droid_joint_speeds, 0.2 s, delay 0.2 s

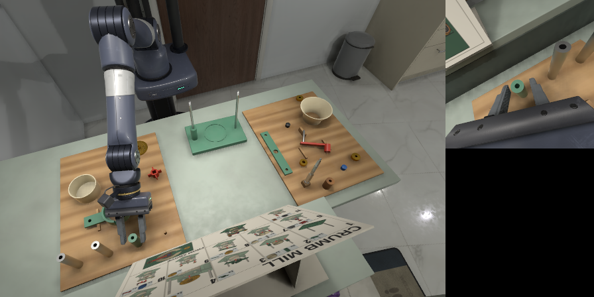R joints 17 63 58 1 12 -1, 776 -217 893, 70 -21 -68, -29 -96 0, 41. Torso joints 495. Base. Camera 1039 -62 1582, -53 22 -82, 38 93 0

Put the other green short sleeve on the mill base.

[0.00, 0.03, -0.04, -0.01, 0.01, 0.01, 0.60, 0.000, 0.000, 0.000, 0.00]
